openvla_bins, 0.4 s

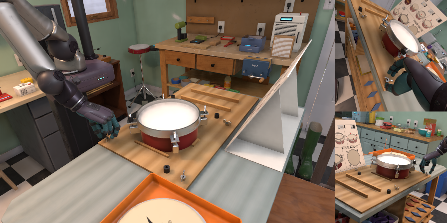R -212 78 751, 5 86 50, 100 -6 2, 26, tips 15 26 125, 23 67 126, 6 67 126, -10 40 66, -22 39 60. Base. Camera 469, -5 -86 -50

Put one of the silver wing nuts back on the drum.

128 130 129 128 128 128 63 128 131 128 128 126 128 128 126 128 128 128 128 128 128 128 128 128 128
